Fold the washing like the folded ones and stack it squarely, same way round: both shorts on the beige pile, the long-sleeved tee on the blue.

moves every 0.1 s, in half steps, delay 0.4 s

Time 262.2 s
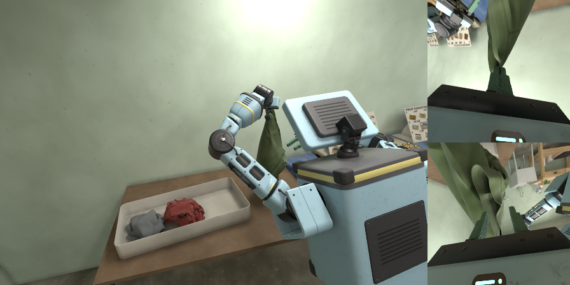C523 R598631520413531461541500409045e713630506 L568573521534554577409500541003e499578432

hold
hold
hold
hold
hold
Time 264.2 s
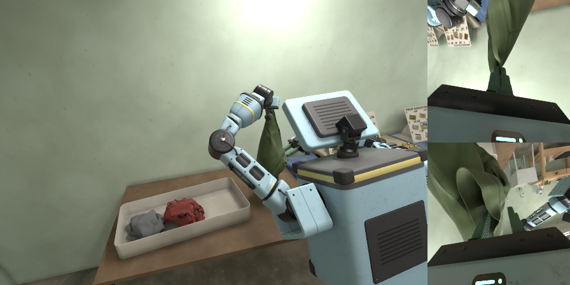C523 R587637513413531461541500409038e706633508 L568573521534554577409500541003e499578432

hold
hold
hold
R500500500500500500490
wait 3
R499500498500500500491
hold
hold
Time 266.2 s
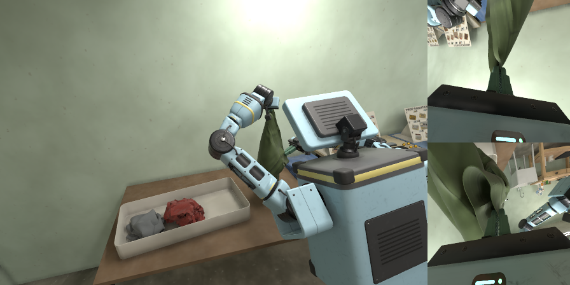C523 R587637513413531461541500409002e706633508 L568573521534554577409500541003e499578432

hold
hold
hold
hold
hold
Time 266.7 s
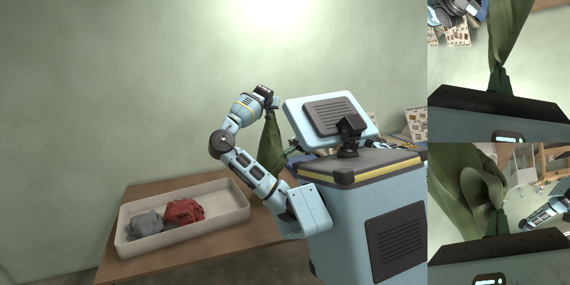C523 R587637513413531461541500409002e706633508 L568573521534554577409500541003e499578432

hold
hold
hold
hold
hold
hold
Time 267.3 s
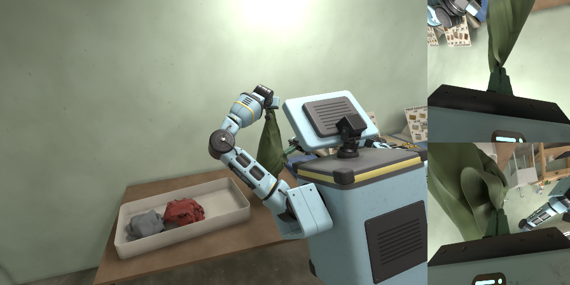C523 R587637513413531461541500409002e706633508 L568573521534554577409500541003e499578432

hold
hold
hold
hold
hold
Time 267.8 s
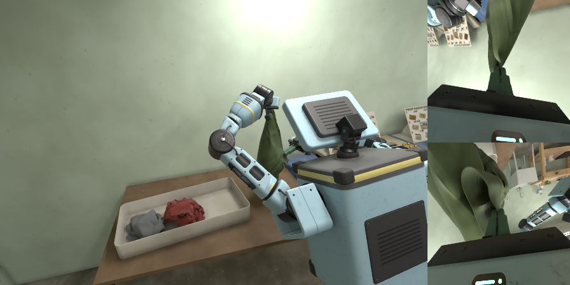C523 R587637513413531461541500409002e706633508 L568573521534554577409500541003e499578432

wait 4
R517474506501504497500e517472495 L494518496500506500500
R534448510502510495500 L486538493500512500500
R542436513502512495500 L481548490502516499500
R541438511502510495500 L481548490500516500500
R543434511502510495500 L482546492500516500500
R543434511502510495500e531458481 L484544493500516500500
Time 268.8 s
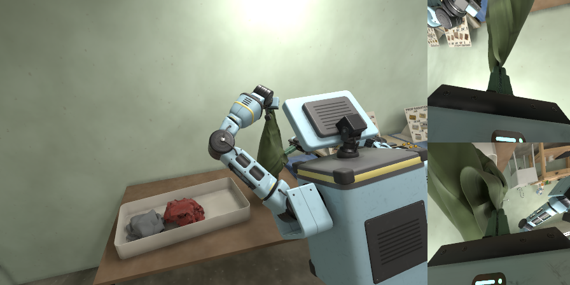C523 R589633514412532464538500408002e710628507 L567575521536554576410500543003e496581432

R543434511500510496500 L486544493500516500500
R542436509500510496500 L484544491500516500500
R542440509500510496500 L483548494500518500500
R538438513502512495500e521464483 L487548494500518500500
R518436512501514493500 L507558497501520497500e487536499
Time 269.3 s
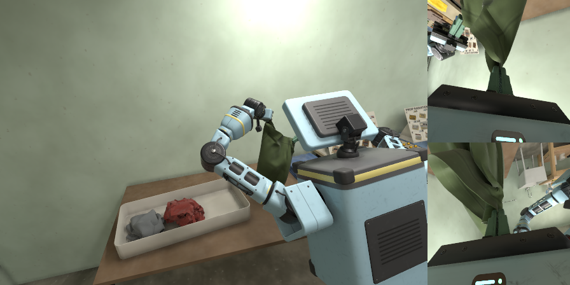C523 R601616517411537473529500404002e718617502 L563588519547554570417500556003e488591429

R497432508501518491500 L530568501502524495500
R486424508503520490500 L539568501506528493500
R486434512500522489500 L539580500504528494500
R486428512501522491500 L539574500504526494500
R487426510501520491500 L542574498504526494500e503548525
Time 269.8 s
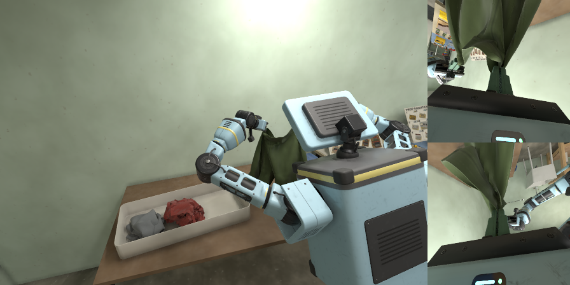C523 R609599519411542483518499402002e721606499 L562602518559553561428500569003e484602429

R487426510501520491500e467434487 L544574497504528494500
R486432508501520491500 L540568499504526494514
R491450504 L523540499503516497500
hold
hold
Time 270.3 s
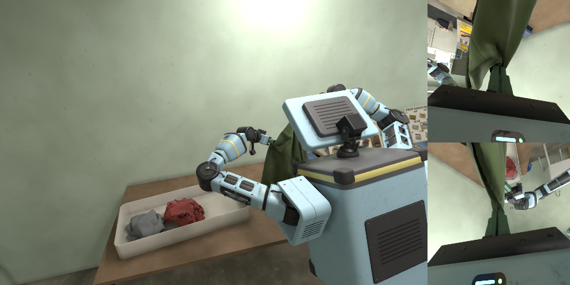C523 R605581522414551500499499400002e712591498 L572622518575547546448501585003e484616436

L502500499501500502517
L500500500
R499500498502502499500
hold
L500500500500500500516
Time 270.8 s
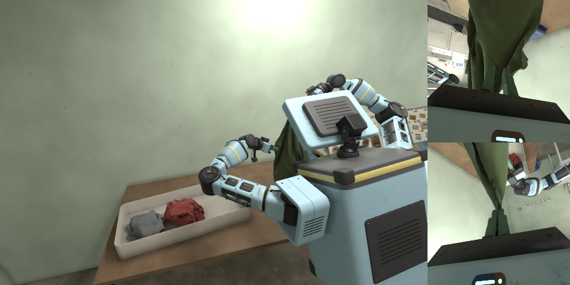C523 R603573523416553506492499400002e710586496 L577629518580545539456500590024e485620438

hold
hold
R500498500
L497502497500500500509
L473514487
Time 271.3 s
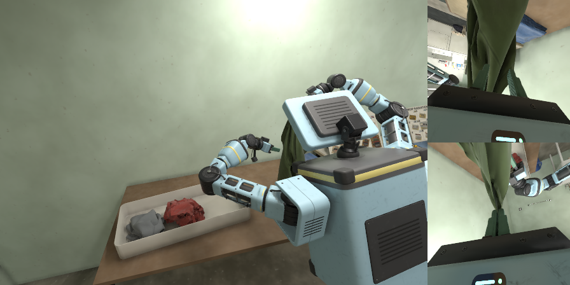C523 R603573523416554508491500400002e710585496 L577629518580545539456500590050e485620438

L449528475498502501508
L436534470500504500500
L437532467500506500508
L437532467500506500500
L438532464500506500508
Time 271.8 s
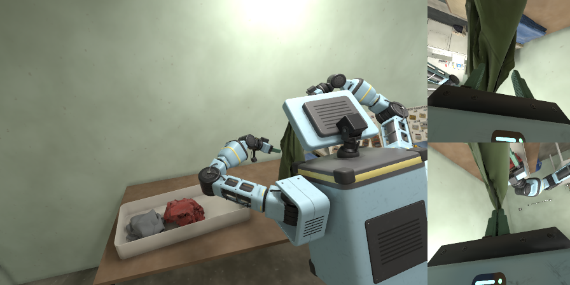C523 R603573523416554507491500400002e710585496 L573632516580545539456500590065e483623434

L438534464e482514445
L437534467500504500509
L437532467500506500500
L437532467498506501508
L438534464498504501500
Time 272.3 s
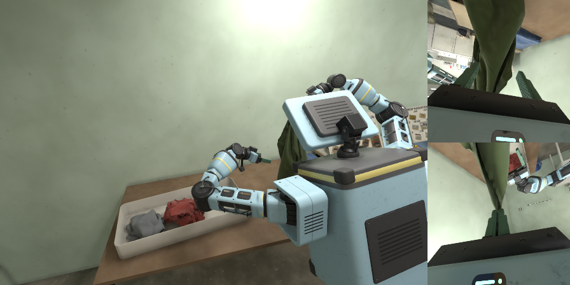C523 R603573523416554507491500400002e710585496 L556640507582545535461500592083e477630419

L442532467500504500500
L463520478
hold
L500500500
hold
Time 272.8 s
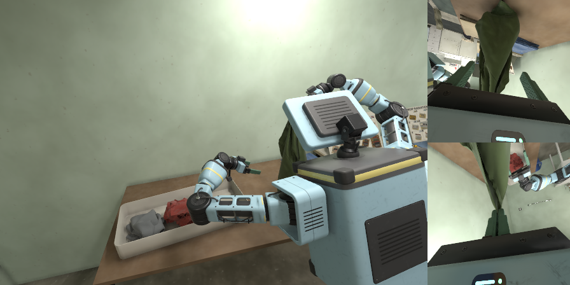C523 R603573523416554507491500400002e710585496 L539649498583546532464500593100e474633406

hold
hold
hold
hold
hold
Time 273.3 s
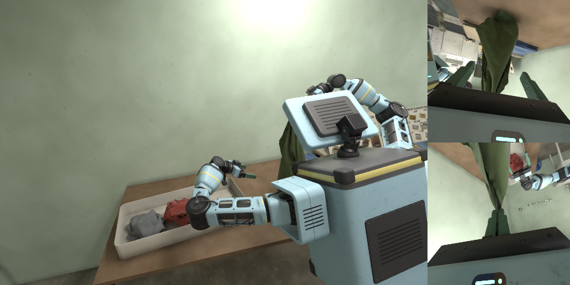C523 R603573523416554507491500400002e710585496 L536651496583545531465500594100e474633405

hold
hold
hold
hold
hold
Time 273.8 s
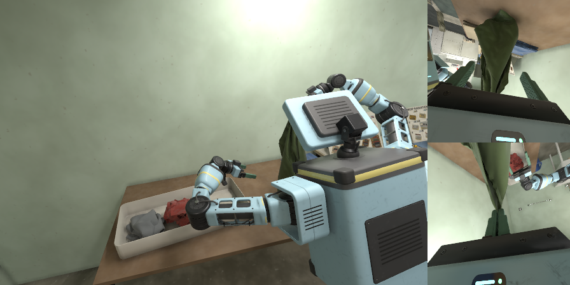C523 R603573523416554507491500400002e710585496 L536651497583546531465500594100e474633405

hold
hold
hold
hold
hold
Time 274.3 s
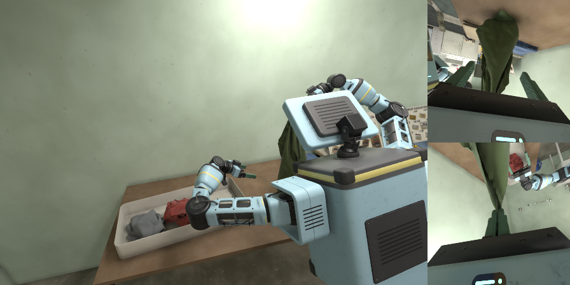C523 R603573523416554507491500400002e710585496 L536651497583546531465500594100e474633405

hold
hold
hold
hold
hold
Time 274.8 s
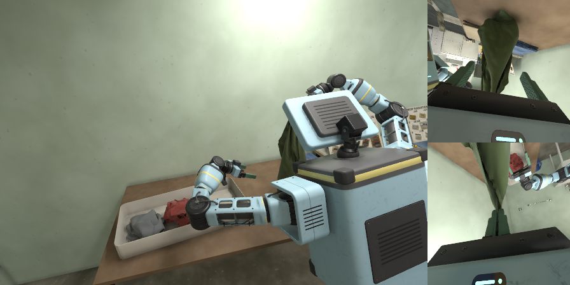C523 R603573523416554507491500400002e710585496 L536651496583546531465500594100e474633405

hold
hold
hold
hold
hold
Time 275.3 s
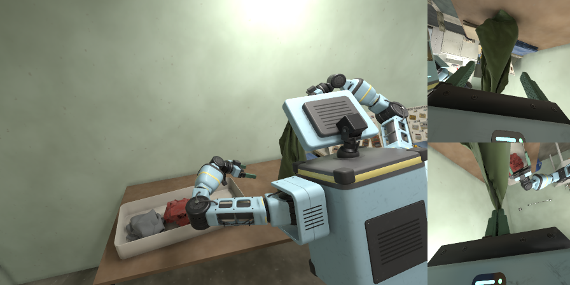C523 R603573523416554507491500400002e710585496 L536651496583546531465500594100e474633405

hold
hold
hold
hold
hold
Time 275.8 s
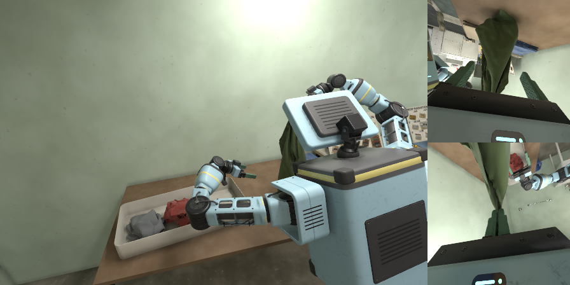C523 R603573523416554507491500400002e710585496 L536651496583546531465500594100e474633405

hold
hold
hold
hold
hold
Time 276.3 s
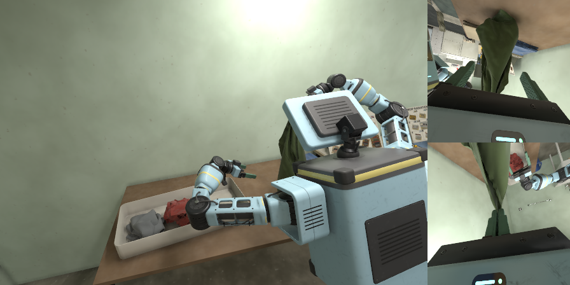C523 R603573523416554507491500400002e710585496 L536651496583546531465500594100e474633405

hold
R500488500512496497500
R500478500524494495500
R497472499528494495500
R495474498530494494500
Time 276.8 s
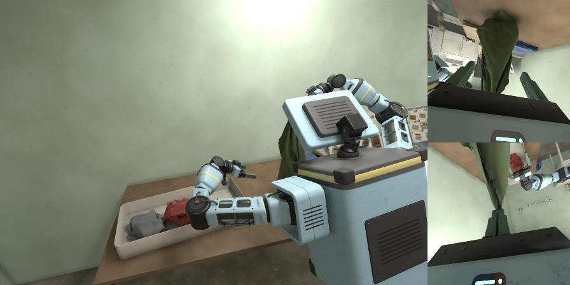C523 R603573523416554507491500400002e710585496 L536651496583546531465500594100e474633405

R497472497530494494500
R497470499529494493500
R497470499529494493500e488476487
R497472499530494494500 Le498494501
R497472499530494494500
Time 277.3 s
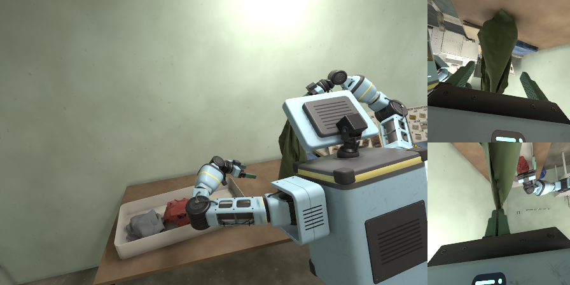C523 R603567523418556515497522403002e707581495 L536651496583546531465500594100e474633405

R497470499528494495500
R496470500530494494500 L500500500
R496476500529494493500
R495484498528490489500e490482491
R495492498526488485500
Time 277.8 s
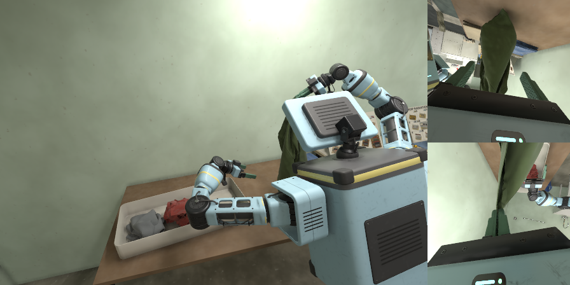C523 R602560523421555525505547412002e704577493 L536651497583546531465500594100e474632405

R497498497525486481500
R497502499525486481500e481498506
R496500500525486481500
R496500500525486481500e479500506
R497498497525486481500
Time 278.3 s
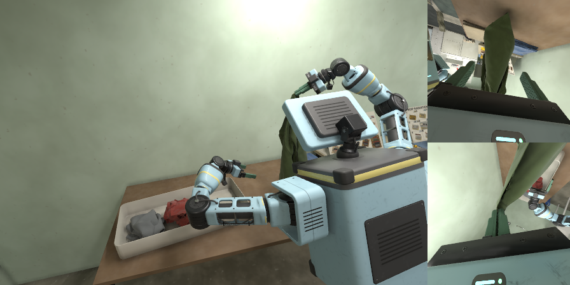C523 R601556522424556533518567428002e701573491 L536651497583546531465500594100e474632405

R497500497525486481500
R497498497525486481500
R497498497525486481500
R497498499526486483500
R497500499526486483500
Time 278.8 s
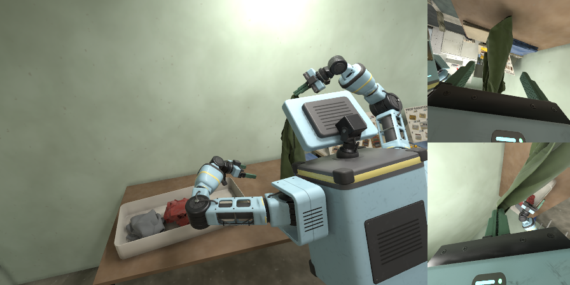C523 R600556522430562536540576448002e696572492 L536651497583546531465500594100e474632405

R497500499525486481500
R496498500525486481500
R496498500525486481500
R496498500525486481500e486500503
R495498498525486481500
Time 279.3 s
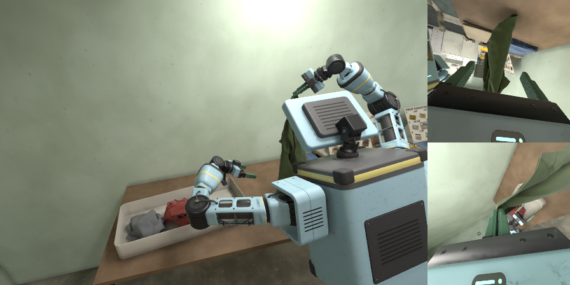C523 R599556522436564542558576472002e693570491 L536651497583546531465500594100e474632405

R496500500525486481500
R496498500525486481500
R497498499526486483500
R495498498526486483500
R496500500523486482500
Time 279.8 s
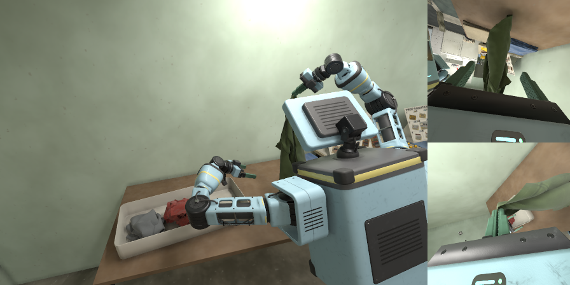C523 R598556522441565548573568498002e689569491 L536651497583546531465500594100e474632405

R497516499516490485500
R500536500507494491500
R503546501502496495500
R503546501500494496500
R500544500502494495500e515514509
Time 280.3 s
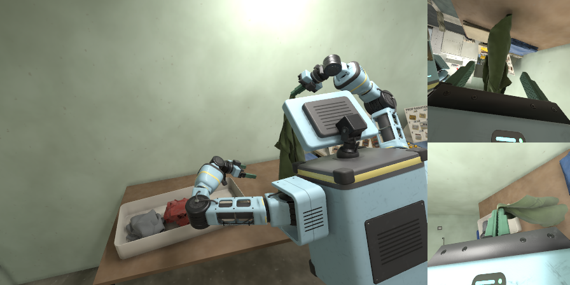C523 R596556522445563555582553521002e688569491 L536651497583546531465500594100e474632405

R500544500501496493500
R501546497501496493500
R500542500502496495500
R500526500501498497500
hold
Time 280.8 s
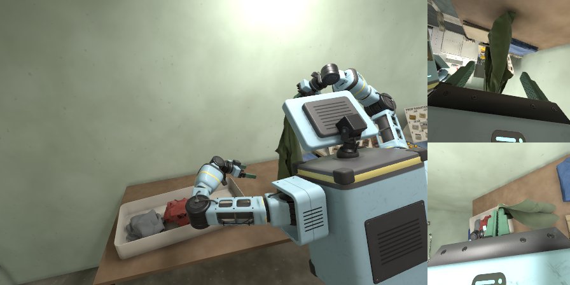C523 R597568522446565554584547526002e692574494 L536651497583546531465500594100e474632405

hold
hold
hold
hold
hold
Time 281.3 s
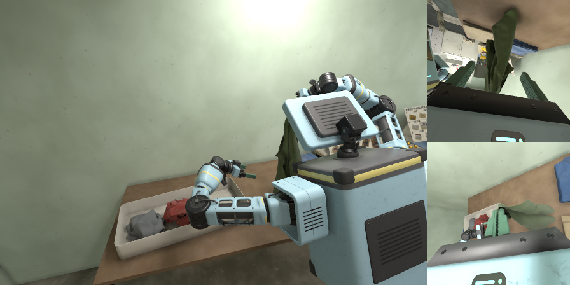C523 R597576522448566553585545528002e693576496 L536651497583546531465500594100e474632405

hold
hold
hold
hold
hold
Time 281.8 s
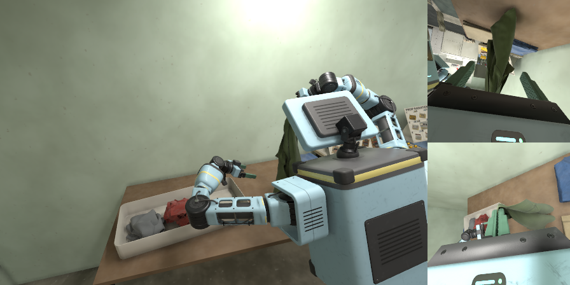C523 R597576522448566553585545528002e693576496 L536651497583546531465500594100e474632405

hold
hold
hold
hold
hold
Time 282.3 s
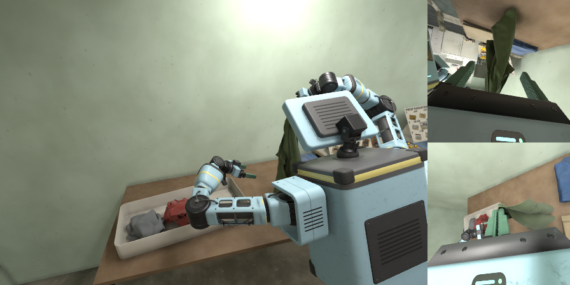C523 R597576522448566553585545528002e693576496 L536651497583546531465500594100e474632405

hold
hold
hold
hold
hold
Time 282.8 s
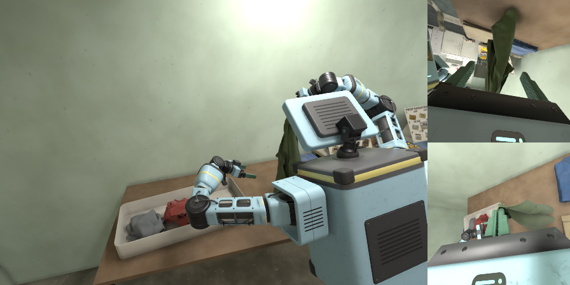C523 R597576522448566553585545528002e693576496 L536651497583546531465500594100e474632405

hold
hold
hold
hold
hold
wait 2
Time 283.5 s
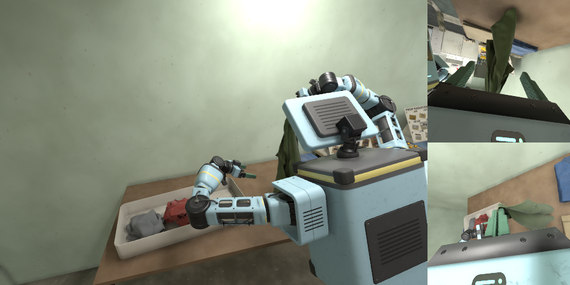C523 R597576522448566553585545528002e693576496 L536651497583546531465500594100e474632405

hold
hold
hold
hold
hold
R501472497506496498500
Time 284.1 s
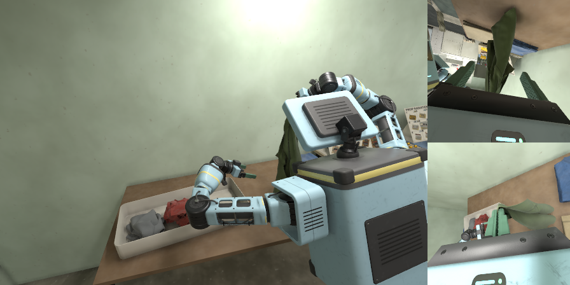C523 R597576522448566553585545528002e693576496 L536651497583546531465500594100e474632405

R503446497509492494500
R501432493510490494500
R499434492511492496500e483470479
R499436492511492496500
R501436493511492496500
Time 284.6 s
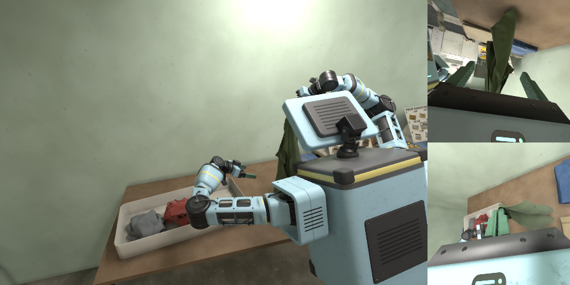C523 R597570522447566554585542532002e692574495 L536651497583546531465500594100e474632405

R500434496509492496500e472482490
R500438496511492496500
R499460498512488493500
R500484500511488491500
R502494499511488489500
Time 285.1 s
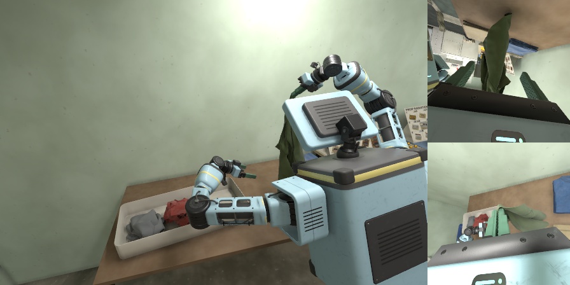C523 R597553520446564555584535542002e686567490 L536651496583546531465500594100e474631405

R502496499513488488500
R499498498513486488500
R499498498513486488500
R502496499513488488500
R502496499513488488500
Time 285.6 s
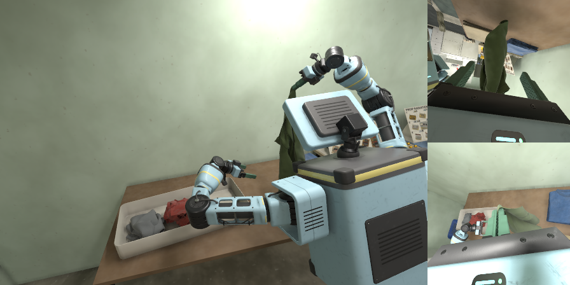C523 R597547520446563556581523554002e684566489 L536651497583546531465500594100e474631405

R500496500511486489500
R500496500511486489500
R500496500513488488500
R499496498513488490500
R499496498513486490500
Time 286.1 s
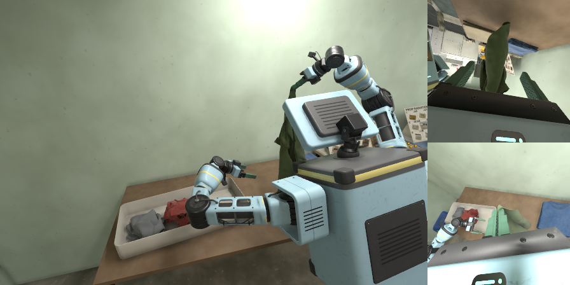C523 R597547520446563556575508565002e683566489 L536651497583546531465500594100e474631405

R500496500513486488500
R500496500511488489500
R500496500511488489500
R502496499513488488500
R502496499513488488500
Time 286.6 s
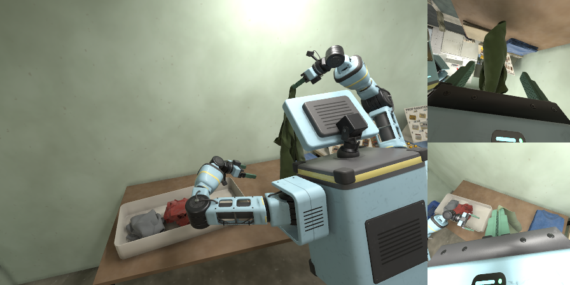C523 R597546520445562556567492574002e683566489 L536651497583546531465500594100e474631405

R499498498510490492500
R499498498506492493500
R500500500504494494500
R500498500507494495500
R500500500507494495500
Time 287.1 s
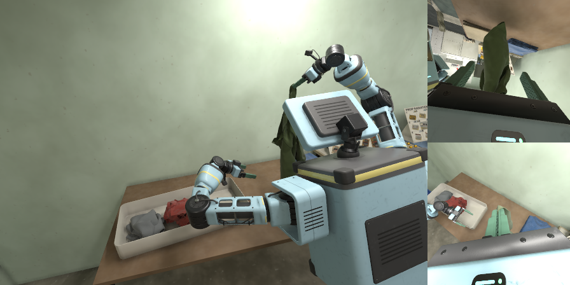C523 R597545520446562556557479579002e682566489 L536651497583546531465500594100e474631405

R502502499505494496500
R500518500
R500536500499500498500
R500546500
R500546500499500498500e520518511
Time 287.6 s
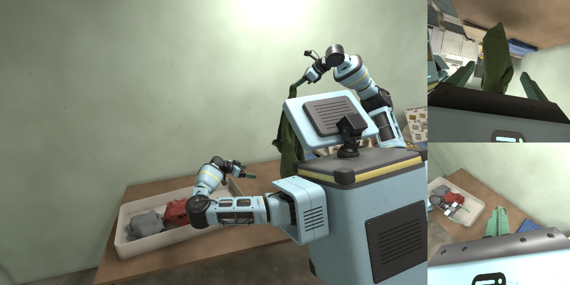C523 R597546520446562556552472581002e682566489 L536651497583546531465500594100e474631405

R500544500
R501542497499500498500
R500542496497500499500
R502548499
R503548501499500498500
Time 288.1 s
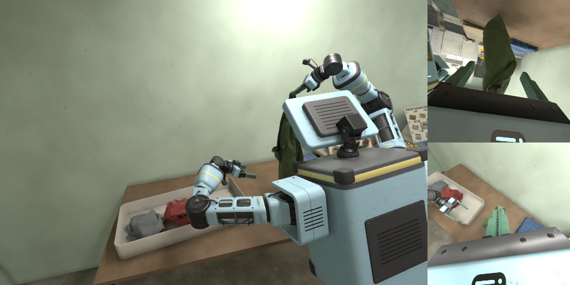C523 R597557520447564556551472581002e687571493 L536651497583546531465500594100e474632405

R503544501499498498500
R500544500497498499500e515516509
R499542498497500499500
R499526498
hold
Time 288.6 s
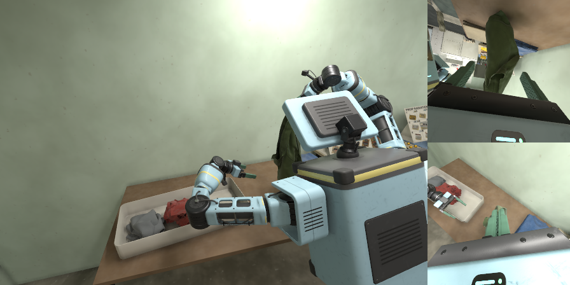C523 R597570520447565555551473582002e690577497 L536651497583546531465500594100e474632405

hold
hold
hold
hold
hold
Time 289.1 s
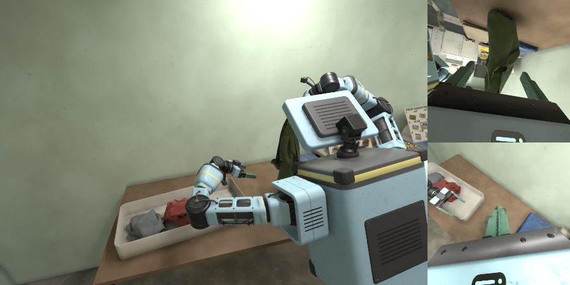C523 R597576520448566554551473582002e692579498 L536651497583546531465500594100e474632405

hold
hold
hold
hold
hold
